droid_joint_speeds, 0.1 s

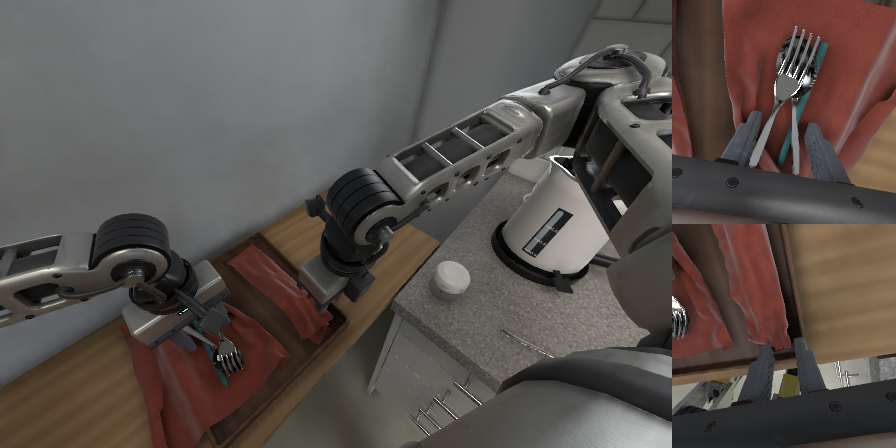R joints 97 42 -108 137 -104 69 -106, 306 -95 79, 12 16 -98, 39 -91 -10, 23. L joints 78 37 -94 119 -104 85 -74, 350 104 36, 0 0 -100, -40 92 0, 48. Torso joints 484. Base. Head -22 45. Camera 115 -31 449, 66 -27 -71, -37 -93 0

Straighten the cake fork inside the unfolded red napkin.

[0.00, 0.00, 0.00, 0.00, 0.00, 0.00, 0.00, 0.79, -0.06, 0.01, -0.05, -0.01, -0.08, -0.05, 0.00, 0.57, 0.000, 0.000, 0.000, 0.00, 0.00, 0.00]
